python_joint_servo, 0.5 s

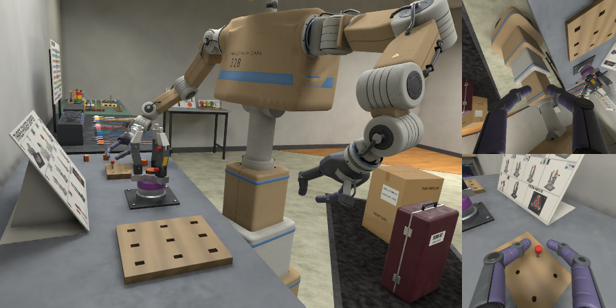R joints -5 48 -12 61 -31 31 112, 397 -437 74, 75 48 -45, 54 -84 0, 26, tips 0 -21 146, 0 21 147. L joints 89 67 -128 71 -62 55 -133, 265 428 188, -19 -67 -72, 74 -57 34, 25, tips 0 21 146, 0 -20 147. Torso joints 665. Base. Camera 822 789 422, -63 -73 -24, -77 64 8
right.servo_j([-0.082, 0.831, -0.202, 1.062, -0.540, 0.547, 1.948])
right.gripper.move(0.026)
right.move_thumb(0.000, -0.021, 0.146)
right.move_index(0.000, 0.021, 0.147)
left.servo_j([1.551, 1.172, -2.229, 1.236, -1.084, 0.958, -2.320])
left.gripper.move(0.025)
left.move_thumb(0.000, 0.021, 0.146)
left.move_index(0.000, -0.020, 0.147)
torso.move(0.665)
base.move(0.000, 0.000, 0.000)

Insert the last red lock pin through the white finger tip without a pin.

right.servo_j([-0.033, 0.803, -0.249, 0.974, -0.533, 0.579, 1.914])
right.move_thumb(0.000, -0.022, 0.146)
